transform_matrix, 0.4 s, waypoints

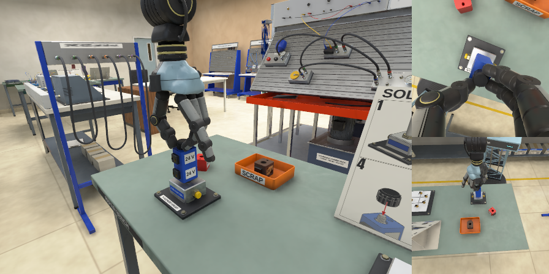R 689 -8 960, 0 0 -100, 60 -80 0, 15, tips 0 -21 174, 30 12 177, 0 18 177, -30 97 176. Camera 574 -483 1135, 34 88 -33, 93 -37 -4
matrix: 0.798 0.602 -0.003 0.689 0.602 -0.798 0.002 -0.008 -0.001 -0.003 -1.000 0.960; gripper: 0.015; thumb: 0.000 -0.021 0.174; index: 0.030 0.012 0.177; middle: 0.000 0.018 0.177; ring: -0.030 0.097 0.176

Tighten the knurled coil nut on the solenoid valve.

matrix: 0.872 0.490 0.000 0.687 0.490 -0.872 0.001 -0.007 0.000 -0.002 -1.000 0.960; gripper: 0.001; thumb: 0.000 0.005 0.162; index: 0.030 -0.009 0.167; middle: 0.000 -0.004 0.168
